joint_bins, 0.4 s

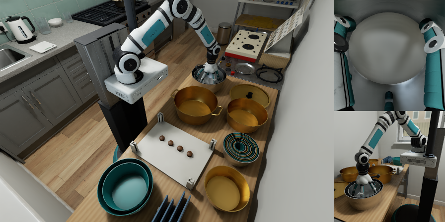R joints -65 49 93 0 39 -16, 299 522 46, 0 -1 -100, 16 99 -1, 155, tips 0 -89 143, 82 -28 148, 50 67 150, -50 67 150, -82 -28 148. Torso joints 763. Base. Camera 706 -472 835, -43 52 -74, 79 61 -3

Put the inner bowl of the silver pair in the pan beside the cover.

128 120 131 128 133 128 255 128 127 128 128 128 128 128 128 128 128 128 128 128 128 128 128 128 128 128
